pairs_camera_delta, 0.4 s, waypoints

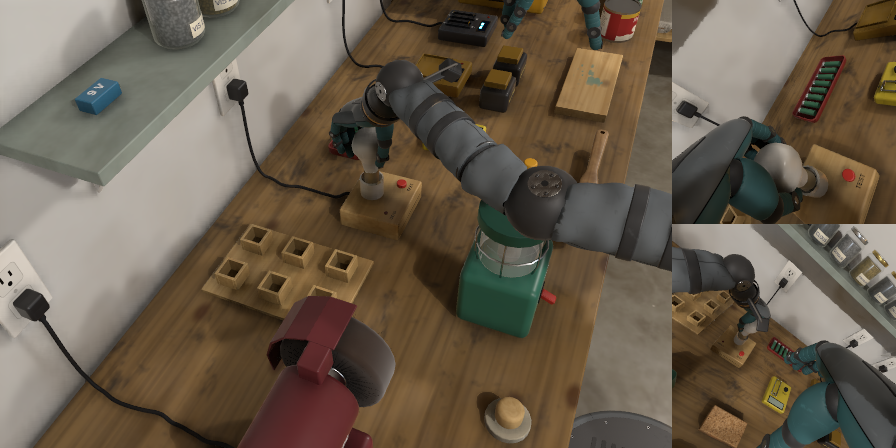R 295 -259 840, 7 69 72, -90 -26 34, 96, tips 15 -12 123, 21 106 124, 4 106 125, -13 107 122, -28 104 102. L 58 -118 1020, 7 69 72, 50 60 -63, 37, tips 16 -22 124, 21 -74 125, 4 -73 125, -12 -68 122, -27 -70 109. Camera 786, -7 -69 -72

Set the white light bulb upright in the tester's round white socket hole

R: position x=+0 y=+0 z=+0 rotation rx=+0.1 ry=+0.0 rz=+0.0 | L: position x=+1 y=+5 z=+4 rotation rx=-1.4 ry=-1.0 rz=+1.1 grip=-16 thumb thumb_x=+1 thumb_y=-9 thumb_z=-1 index index_x=+0 index_y=+7 index_z=-1 middle middle_x=+0 middle_y=+3 middle_z=-1 ring ring_x=+0 ring_y=+0 ring_z=+0 little little_x=+0 little_y=+0 little_z=+0
